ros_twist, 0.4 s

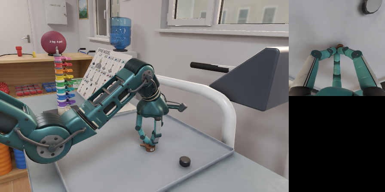R 626 8 895, 1 -1 -100, -96 -29 0, 4, tips 0 -11 153, 9 5 152, -9 5 153. Base. Camera 272 -439 1231, 55 77 -31, 82 -57 4

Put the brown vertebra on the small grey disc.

twist: {linear: {x: -0.054, y: 0.044, z: 0.000}, angular: {x: 0.00, y: 0.01, z: 0.11}}
gripper: {position: 0.005}
thumb: {thumb_x: 0.000, thumb_y: 0.000, thumb_z: 0.000}
index: {index_x: 0.000, index_y: 0.000, index_z: 0.000}
middle: {middle_x: 0.000, middle_y: 0.000, middle_z: 0.000}
cmd_vel: {linear: {x: 0.000, y: 0.000}, angular: {z: 0.000}}
